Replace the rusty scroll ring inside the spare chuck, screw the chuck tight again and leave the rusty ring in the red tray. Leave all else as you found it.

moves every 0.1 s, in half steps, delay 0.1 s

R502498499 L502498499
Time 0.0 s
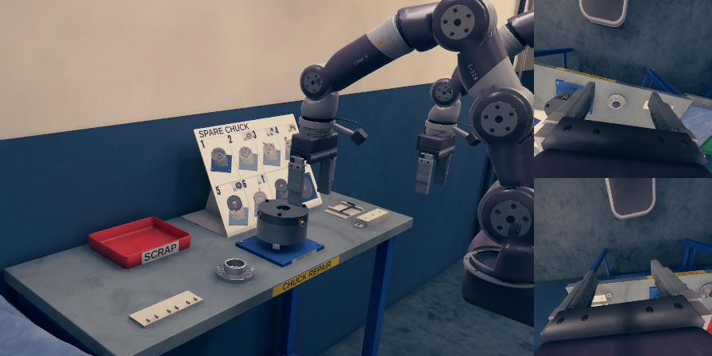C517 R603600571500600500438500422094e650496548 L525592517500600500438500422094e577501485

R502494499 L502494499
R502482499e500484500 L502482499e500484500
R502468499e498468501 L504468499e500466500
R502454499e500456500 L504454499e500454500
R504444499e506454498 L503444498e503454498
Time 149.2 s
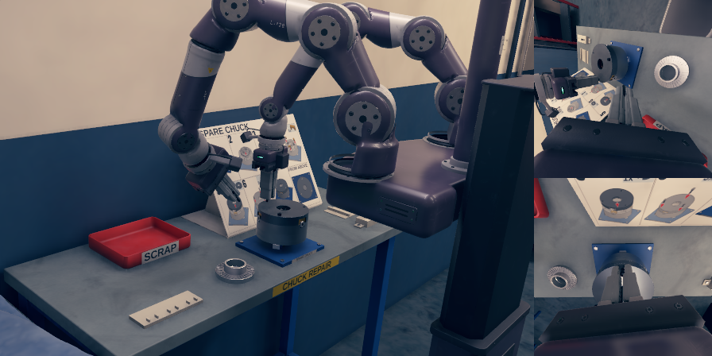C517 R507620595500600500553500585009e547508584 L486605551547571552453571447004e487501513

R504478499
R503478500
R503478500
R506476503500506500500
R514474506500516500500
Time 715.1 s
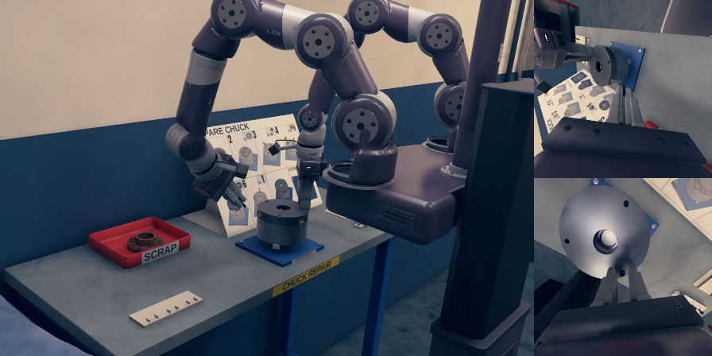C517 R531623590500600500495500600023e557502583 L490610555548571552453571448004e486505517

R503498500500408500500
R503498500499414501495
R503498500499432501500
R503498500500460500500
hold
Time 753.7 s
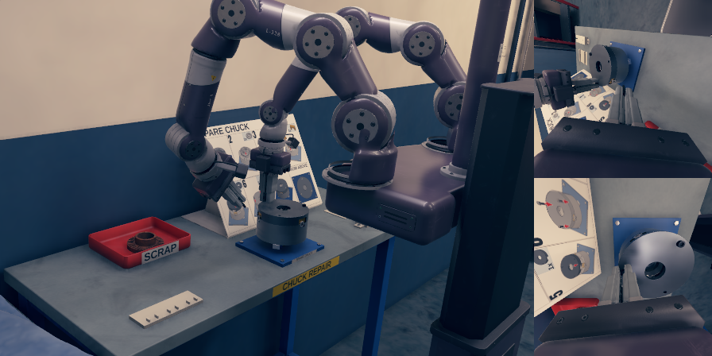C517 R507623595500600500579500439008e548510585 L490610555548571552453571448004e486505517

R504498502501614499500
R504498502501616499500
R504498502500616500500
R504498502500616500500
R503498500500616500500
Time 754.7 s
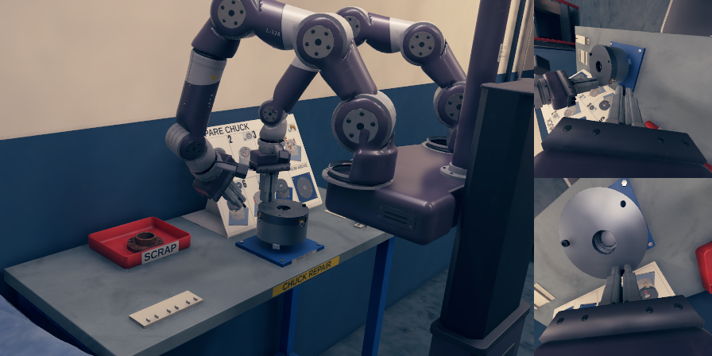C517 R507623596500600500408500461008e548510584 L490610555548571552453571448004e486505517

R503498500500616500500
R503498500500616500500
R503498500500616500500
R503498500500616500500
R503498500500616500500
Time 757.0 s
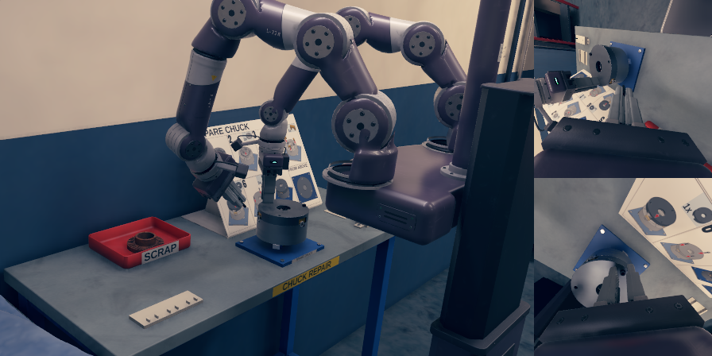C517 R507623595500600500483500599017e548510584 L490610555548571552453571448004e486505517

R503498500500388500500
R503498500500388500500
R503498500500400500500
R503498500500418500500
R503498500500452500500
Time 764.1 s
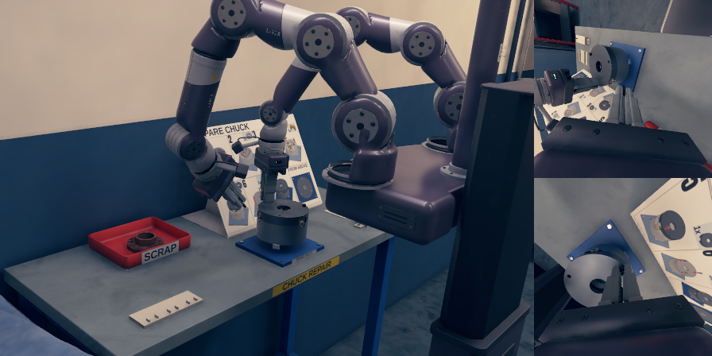C517 R507623595500600499470501595009e548510585 L490610555548571552453571448004e486505517

R503496500500526500500
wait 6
R503494500
hold
hold
R503494500501502501514
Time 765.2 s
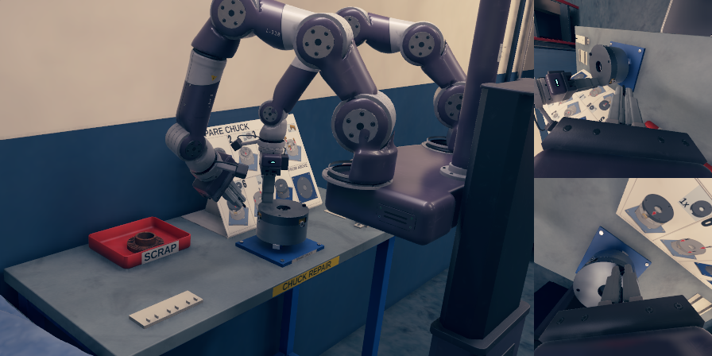C517 R507623595500600500494500600009e548510584 L490610555548571552453571448004e486505517

R503494500500502500508
R504496499500500500500
hold
hold
hold
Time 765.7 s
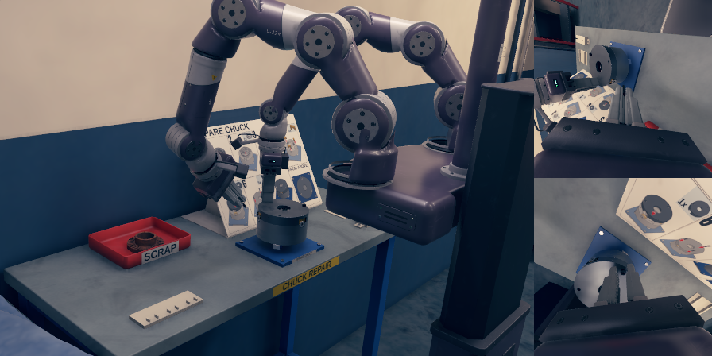C517 R507623595500600500495500600017e548510584 L490610555548571552453571448004e486505517

hold
hold
hold
R504500502
hold
R503500500
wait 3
R503498500500484500504
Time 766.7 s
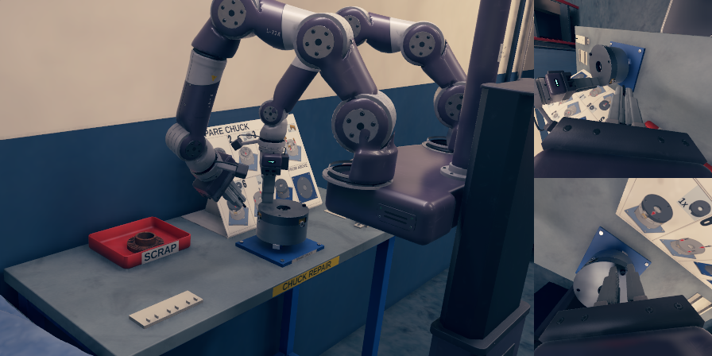C517 R507623595500600500495500600017e548510584 L490610555548571552453571448004e486505517

R503496500500464500500
R503494500500432500497
R503492500500402500500
R503492500500386500500
R503492500499386501500
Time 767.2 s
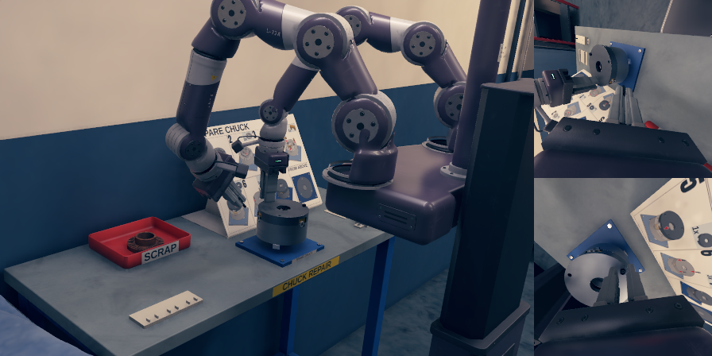C517 R507622595500600500451500587018e548509584 L490610555548571552453571448004e486505517

R503492500499400501500
R503492500500420500500
R503494500500452500500
hold
hold
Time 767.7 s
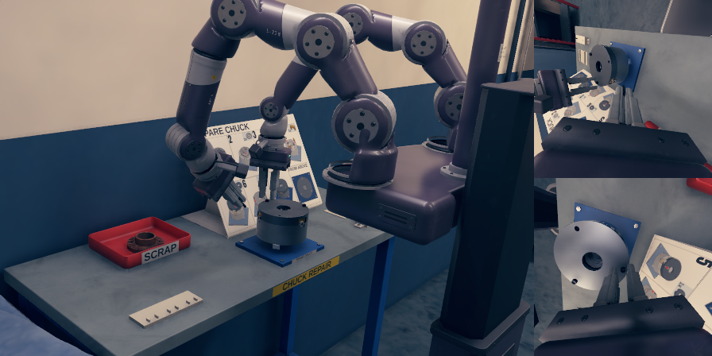C517 R507621595500600500404500527018e549508584 L490610555548571552453571448004e486505517

hold
hold
R506498500500486500500
R507498499500468500500
R514496498500440500500
R518496496500418500500
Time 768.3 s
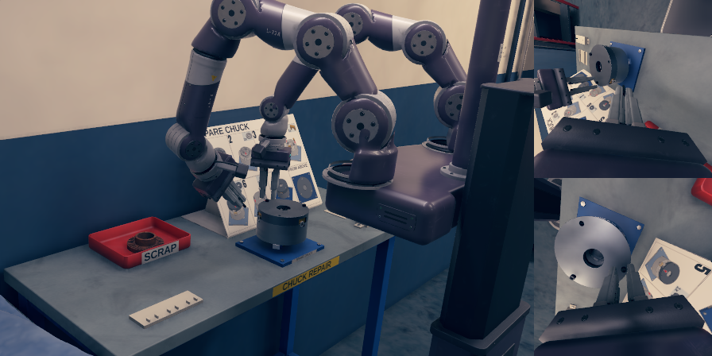C517 R507621595500600500401500515018e549508584 L490610555548571552453571448004e486505517

R521494496500402500500
R523494495500396500500
R524494496500396500500
R523494495500396500500
R524496496500394500500
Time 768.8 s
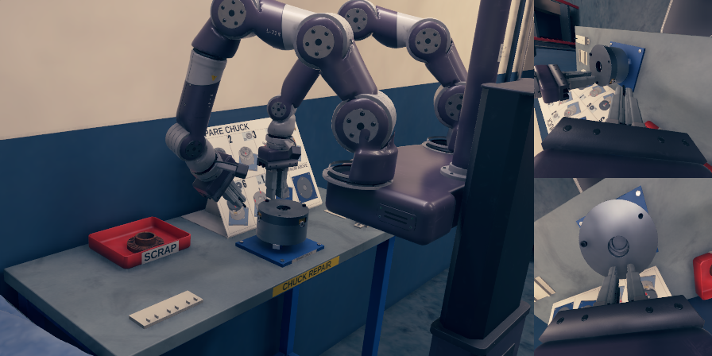C517 R512620594500600500423500436018e551505584 L490610555548571552453571448004e486505517

R524496496500394500500
R528498495500394500500
R527496494500394500500
R528498495500394500500
R528498495500396500500
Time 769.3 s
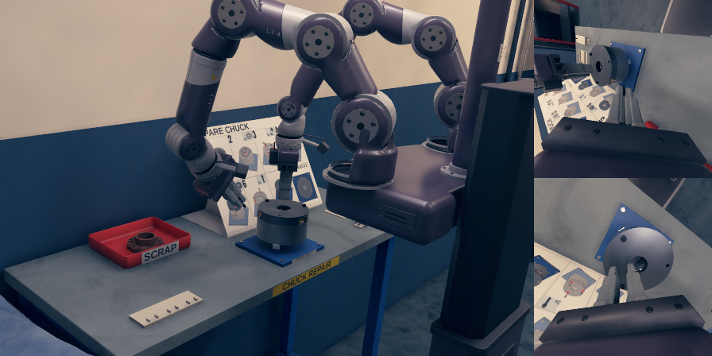C517 R518619593500600500508500400018e554503583 L490610555548571552453571448004e486505517

R528500495500396500500
R528498495500394500500
R526500495500394500500
R524502496500394500500
R521504496500394500500
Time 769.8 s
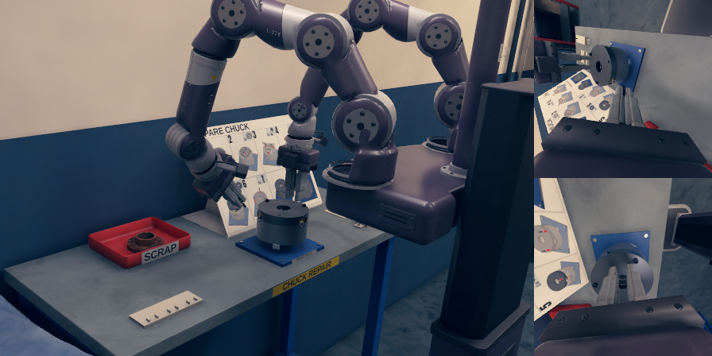C517 R525619592500600499586500449018e557500583 L490610555548571552453571448004e486505517

R521504496501394501500
R520504498501396501500
R520502498500400500500
R516504496500410500500
R511506497500420500500
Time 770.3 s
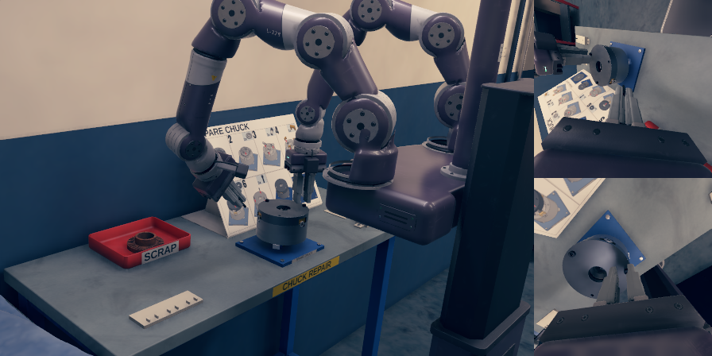C517 R529620591500600500592500540018e558500583 L490610555548571552453571448004e486505517

R507508499500432500500
R503508500500442500500
R503506500500458500500
R503502500500474500500
R503500500501488501500
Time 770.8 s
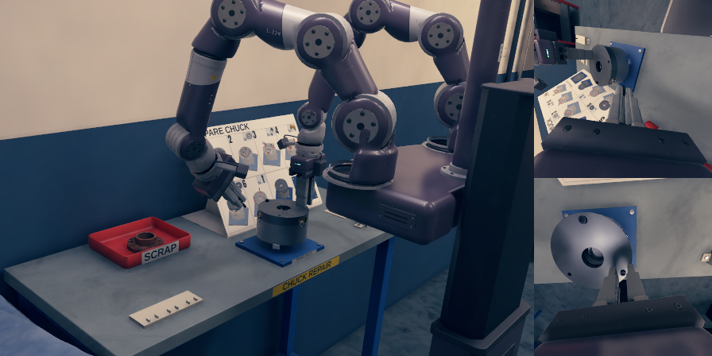C517 R530623591501600500555500584018e557501583 L490610555548571552453571448004e486505517

hold
hold
hold
R503498500499500501482
hold
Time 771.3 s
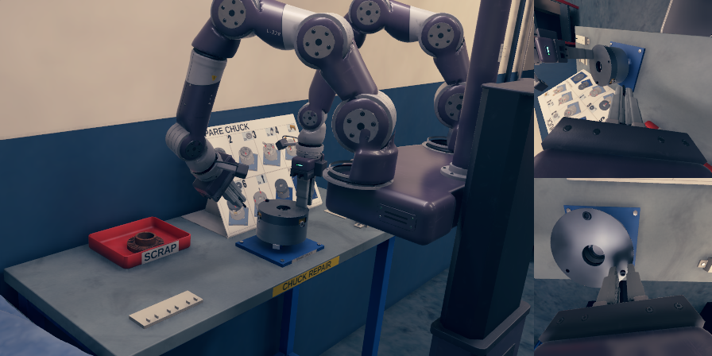C517 R531623590500600500550500587018e557501583 L490610555548571552453571448004e486505517

R503498500500500500500
hold
R503498500500508500500
R503500500500524500500
R503500500500552500500
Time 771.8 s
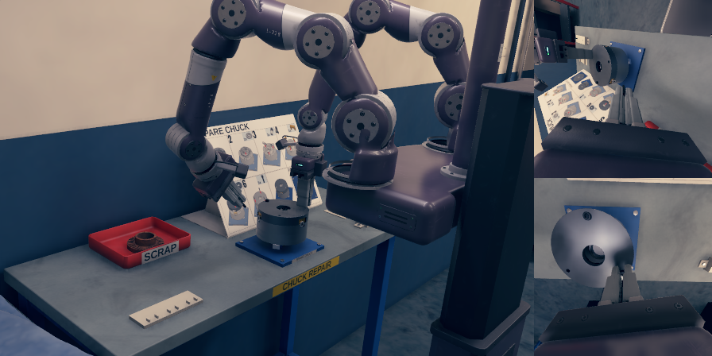C517 R530623590500600500552500586009e557501583 L490610555548571552453571448004e486505517

R503500500500584500500
R503500500500606500500
R503500500500614500500
R501500499500616500500
R501500499500616500500
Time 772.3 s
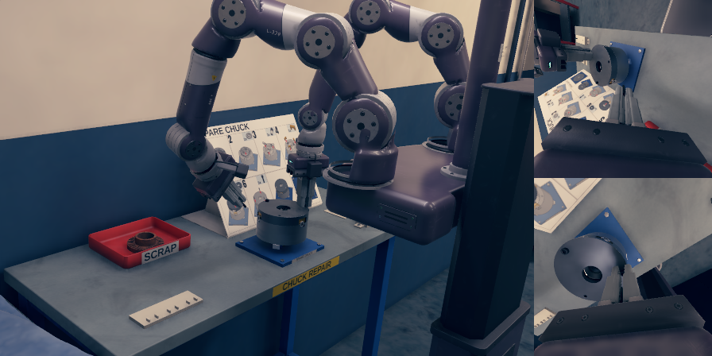C517 R531623591500600500596500527009e557501583 L490610555548571552453571448004e486505517

R501500499500616500500
R500500500500616500500
R500500500500616500500
R499500499499616501500
R499500499499616501500
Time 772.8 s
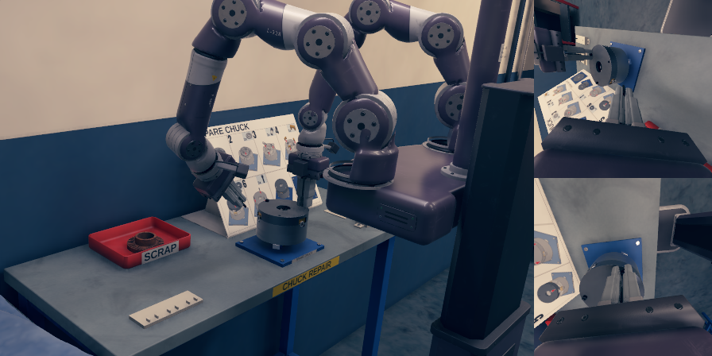C517 R531623591500600500572500430009e557501583 L490610555548571552453571448004e486505517

R500500500500616500500
R500500500500616500500
R500500500501614501500
R499500501500616503500
R499500501500616503500
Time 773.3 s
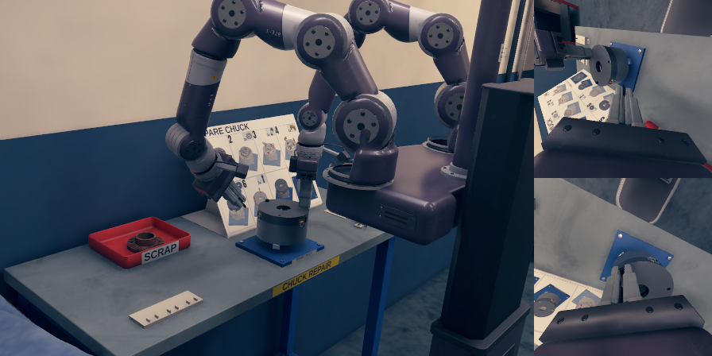C517 R531623590501600500476500403009e557501583 L490610555548571552453571448004e486505517

R499500501500616500500
R499500501500616500500
R500500503501616501500
R500500503501616501500
R500500503501616501500
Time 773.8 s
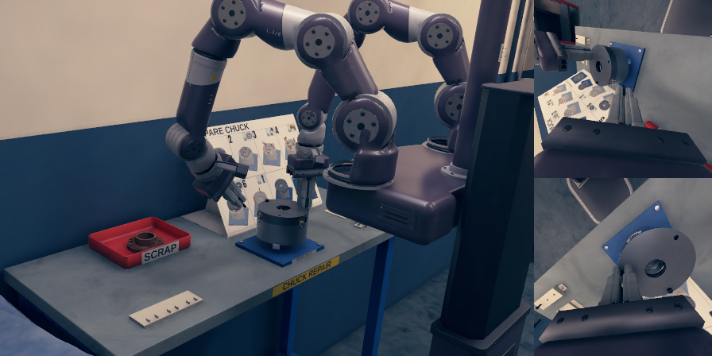C517 R531623590501600499404501473009e557502583 L490610555548571552453571448004e486505517

R500498503501616501500
R501498504501614501500
R503498503501614501500
R503498503501616501500
R503498503501616501500
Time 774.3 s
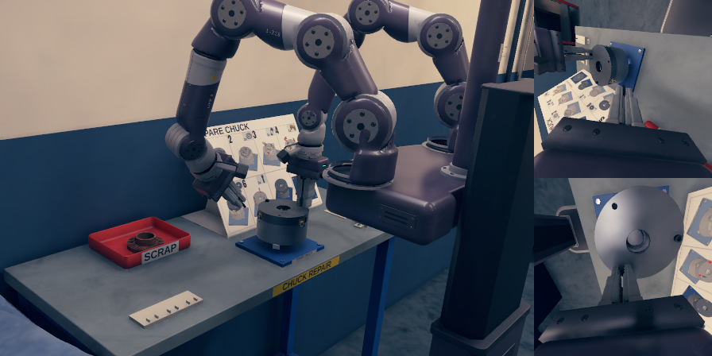C517 R531623590500600499428501569009e557501583 L490610555548571552453571448004e486505517

R503498503500600500500
R504498502501570499500
R504498502501540499500
hold
hold
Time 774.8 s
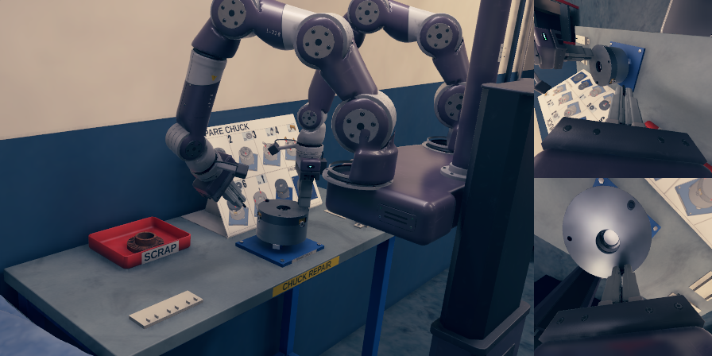C517 R530623590500600500495500600008e557501583 L490610555548571552453571448004e486505517

hold
R504498502500500500514
R504498502500500500509
hold
hold
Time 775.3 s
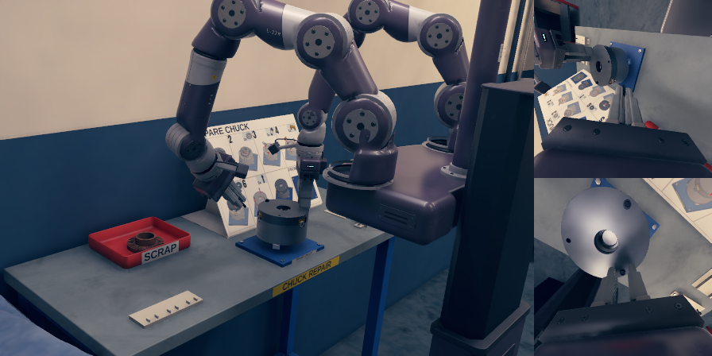C517 R531623590500600500497500600017e557501583 L490610555548571552453571448004e486505517

hold
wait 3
R503496500
R503492500
R503486500500498500500
R504480502500494500505
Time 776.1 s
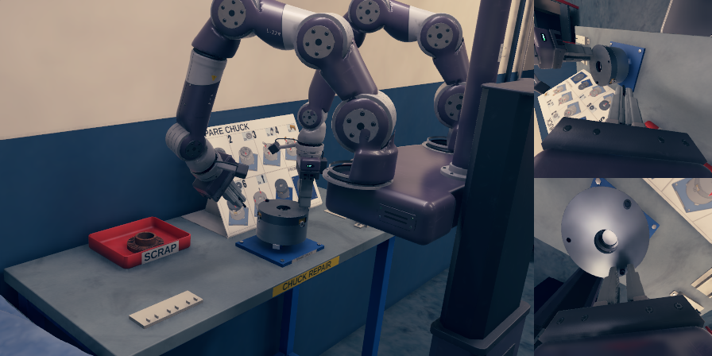C517 R531622590500600500497500600017e557501583 L490610555548571552453571448004e486505517

R514476509501482501500
R522478518500466500500
R533482526500448500500
R540486536500438500500
R544492541500432500500
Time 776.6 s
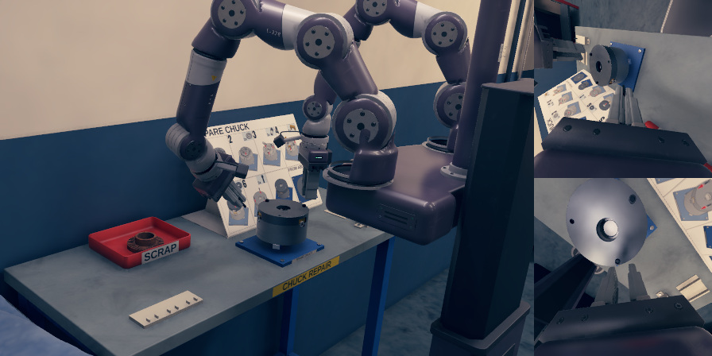C517 R534617594500600500473500596022e562496584 L490610555548571552453571448004e486505517

R547498544500430500503
R547504544500430500500
R547506544500430500497
R544504544501428499500
R547504544501428499500
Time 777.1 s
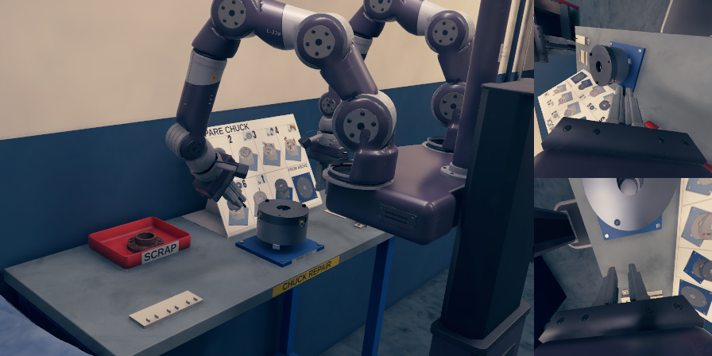C517 R546617605499600499422500563020e568495592 L490610555548571552453571448004e486505517

R547506544501432499500
R547508547500436500500
R551512551500442500500
R558516555503450500500
R562520557503456500500
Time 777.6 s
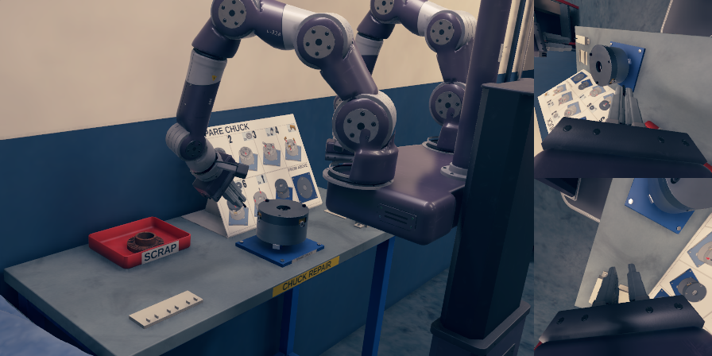C517 R557619617500600499400500508020e574496602 L490610555548571552453571448004e486505517

R564520556501460499500
R565520557501462499500
R566520558501464499500
R565520557501464499500
R565520554501464499500
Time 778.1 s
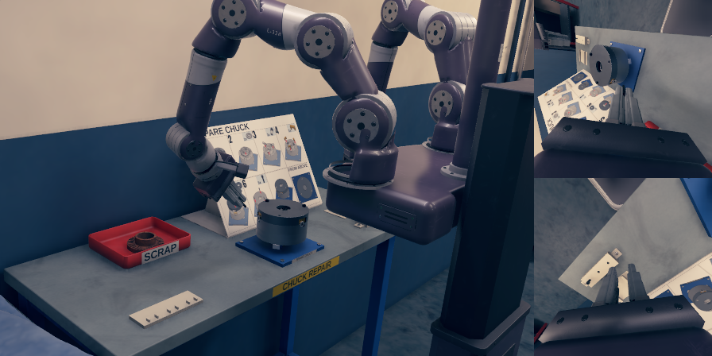C517 R573625632499600499404499471020e584501614 L490610555548571552453571448004e486505517

R565518554501462499500
R564520556501462499500
R558524553501464499500
R550532547501466499500
R534538533503470500500
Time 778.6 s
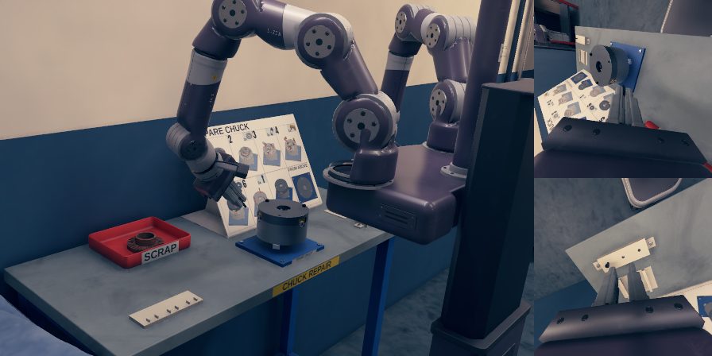C517 R589630646500600499419499441020e595507624 L490610555548571552453571447004e486505517

R521540522503474500500
R511534509501484499500
R507526502501492499500
R503516500
R501508499
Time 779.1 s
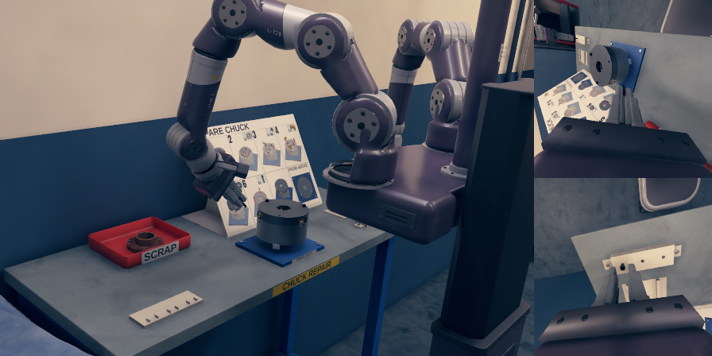C517 R595640651500600499432499427020e599516630 L490610555548571552453571447004e486505517

hold
hold
hold
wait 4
R499498499
hold
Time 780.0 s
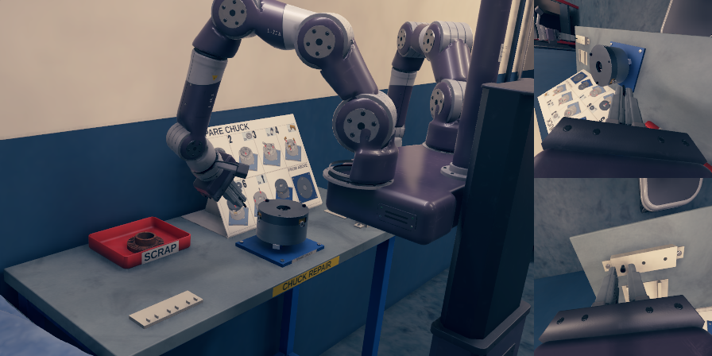C517 R595641651500600500432500427020e599517631 L490610555548571552453571447004e486505517

hold
hold
R503502497500500500503
R503506497
R501506499500500500494
R500504500
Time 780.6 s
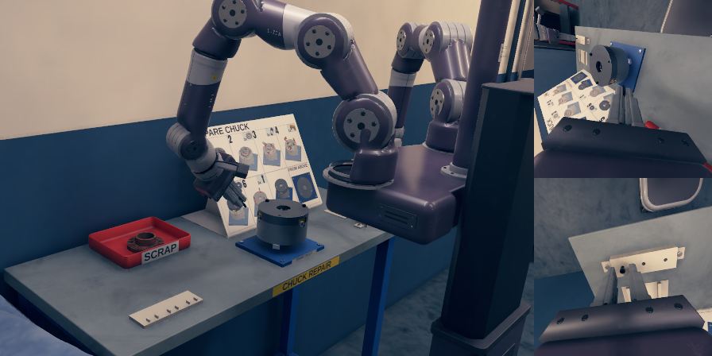C517 R595642651500600500432500427021e599517631 L490610555548571552453571447004e486505517

R500506497
R500506497
R500504497
hold
hold
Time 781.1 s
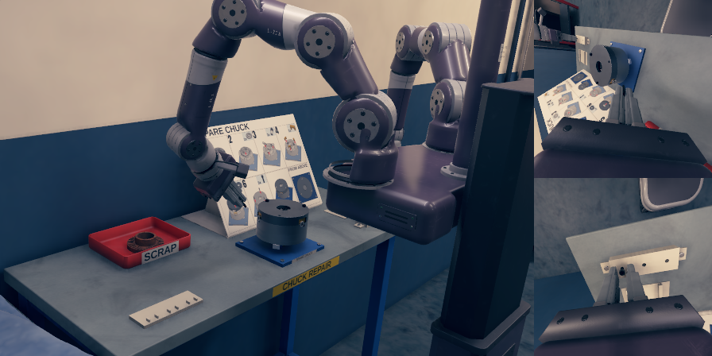C517 R594643651500600500432500427017e598519631 L490610555548571552453571447004e486505517

R501498499500500500483
hold
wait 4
R500496497
R500492497
R501486499
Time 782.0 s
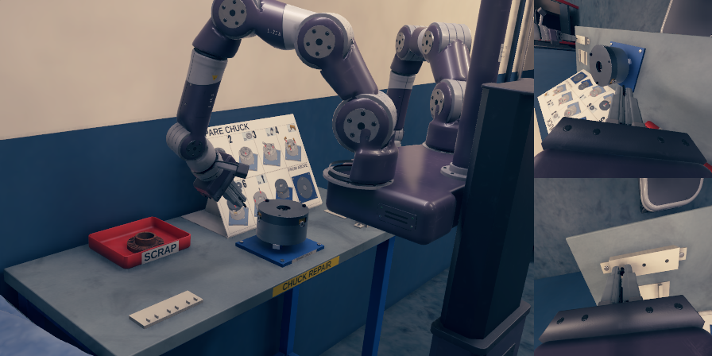C517 R594643651500600500432500427008e598519631 L490610555548571552453571447004e486505517

R501482499
R501480499500498500500
R500476497500494500500
R499464493500484500500
R495450489500472500500
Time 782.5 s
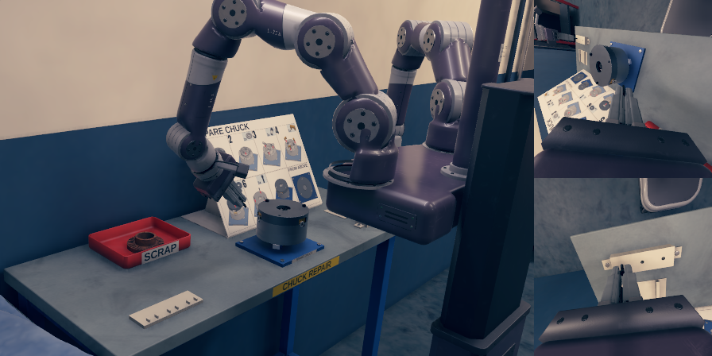C517 R594639651500600500433500425008e598515630 L490610555548571552453571447004e486505517

R485446481500462500500
R471450472500454500500
R457460461500450500500
R446468452499450501500
R442474445499452501500
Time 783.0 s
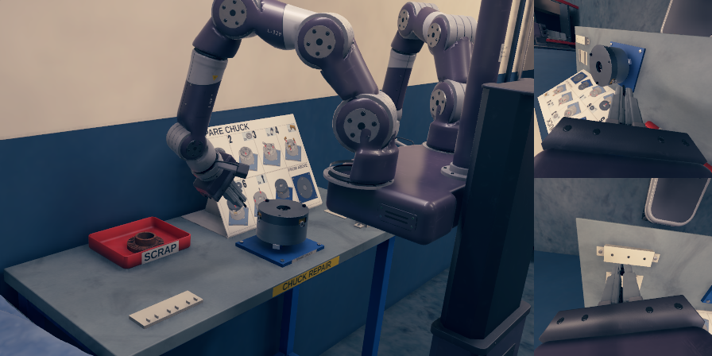C517 R588627645500600501463501407008e595504622 L490610555548571552453571447004e486505517

R442476442499452501500
R441476440499450501500
R439476442499450501500
R439476445499450501500
R438476446499450501500
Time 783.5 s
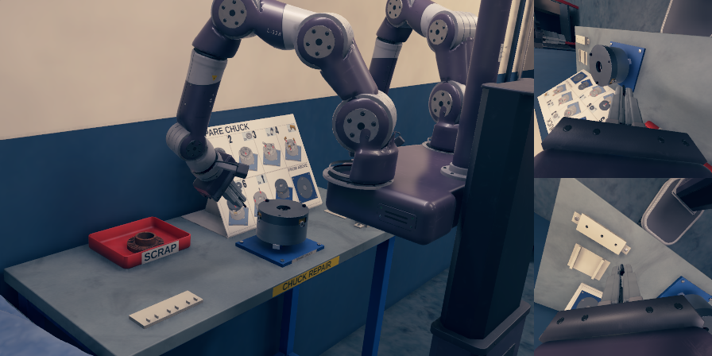C517 R573620631500600501506501400008e585497611 L490610555548571552453571447004e486505517

R438478446499450501500
R441480446497448500500
R446482449499442501500
R452484449499436501500
R453488451499434501500
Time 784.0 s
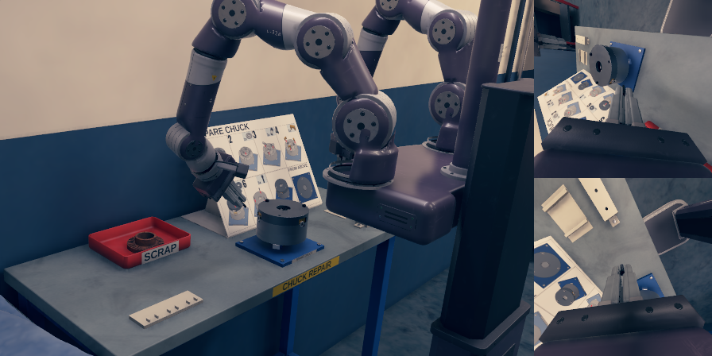C517 R557615618501600501551500414008e576493599 L490610555548571552453571447004e486505517

R455490452499434501500
R456492454499434501500
R457492452499434501500
R457492452499432501500
R457492452499432501500
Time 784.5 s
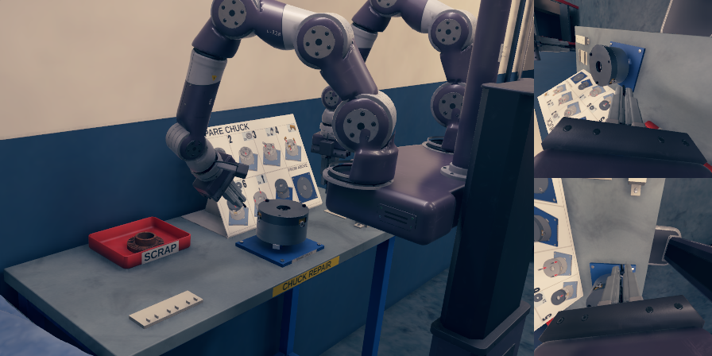C517 R545613605500600501591500458008e570492590 L490610555548571552453571447004e486505517

R457494452497432500500
R456496451499434501500
R453500451499434501500
R452500449499432501500
R452502449499432501500
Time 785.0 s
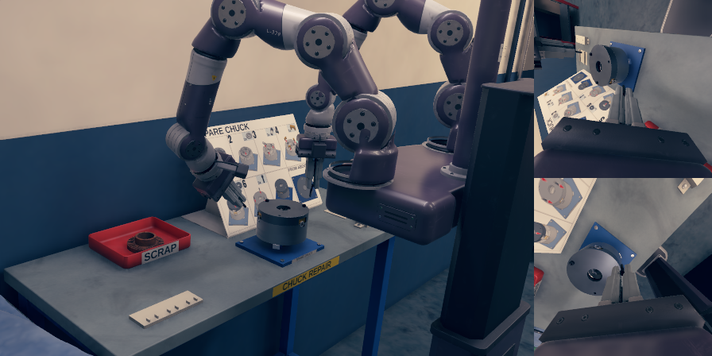C517 R534611593500600501599500517008e565492582 L490610555548571552453571447004e486505517

R453502451499432501500
R456502451499434501500
R458502449499434501500
R459504451499434501500
R463506455499436501500
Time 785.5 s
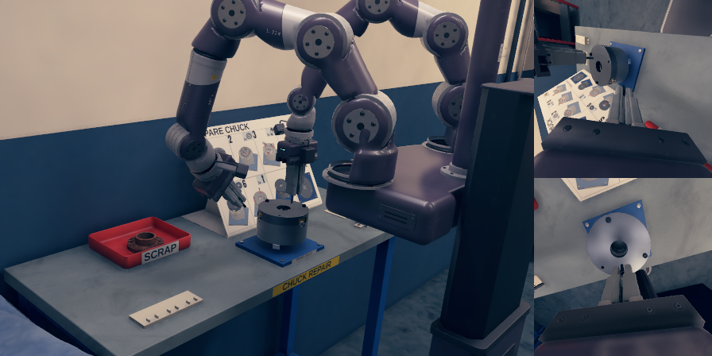C517 R521612580501600500571499570008e558496575 L490610555548571552453571447004e486505517

R474510467499444501500
R482514478499454501500
R490514490499468501500
R496510496499480501500
R499506499
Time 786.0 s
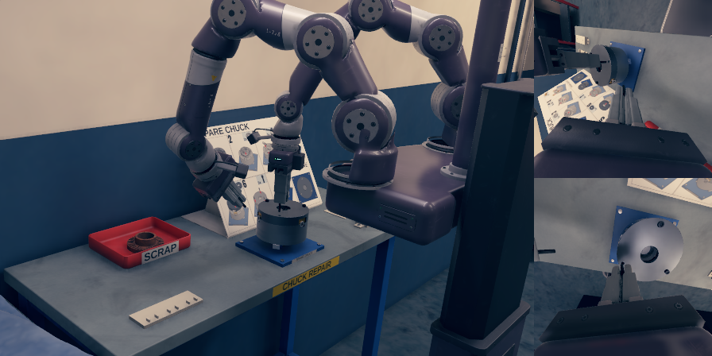C517 R515615572501600500533500594008e553500570 L490610555548571552453571448004e486505517

hold
hold
hold
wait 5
R504498502
hold
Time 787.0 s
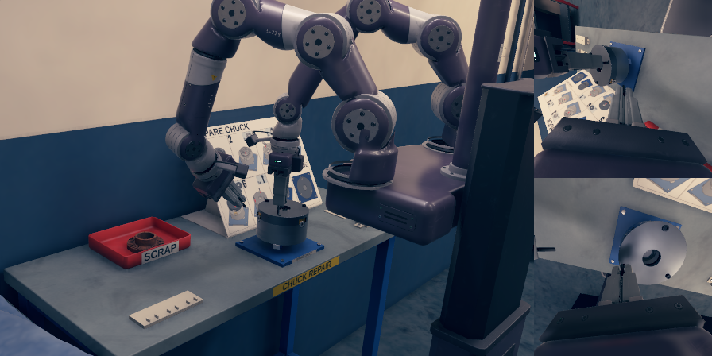C517 R514616572500600500529500596008e553501570 L490610555548571552453571448004e486505517

hold
hold
R506498500504500499500
R507498502508500500500
R508500500508500500500
R508500500508498500500
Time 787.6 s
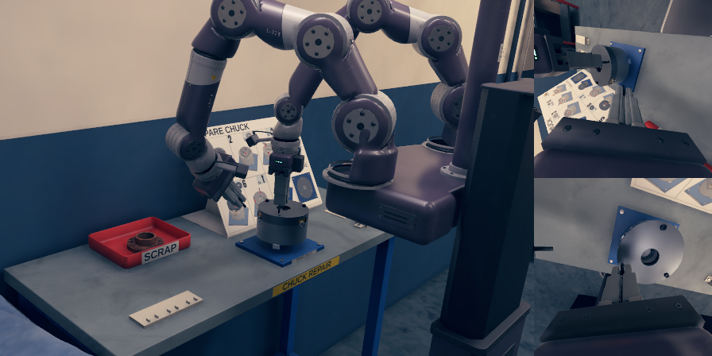C517 R515616573500600502530498596008e553500570 L490610555548571552453571448004e486505517

hold
R503500500503500500500
R503502500
hold
hold
